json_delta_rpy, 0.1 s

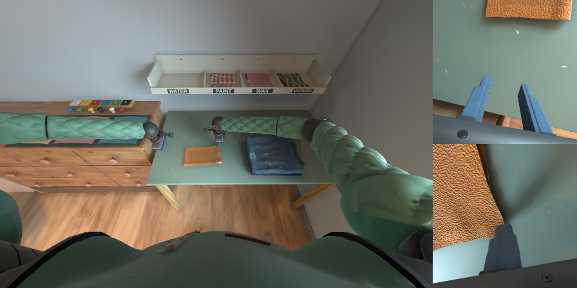R 775 -11 792, 0 0 -100, 100 6 0, 0. L 687 322 874, 20 -10 -97, -97 8 -21, 38. Base. Head 0 52. Camera 141 4 1618, 61 0 -79, 0 -100 0

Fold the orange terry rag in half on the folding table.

{"right": {"position": {"x": -0.2, "y": -0.1, "z": -1.4}}, "left": {"position": {"x": -5.0, "y": 1.6, "z": 1.9}, "rotation": {"roll": 0.4, "pitch": -0.6, "yaw": 0.0}}}
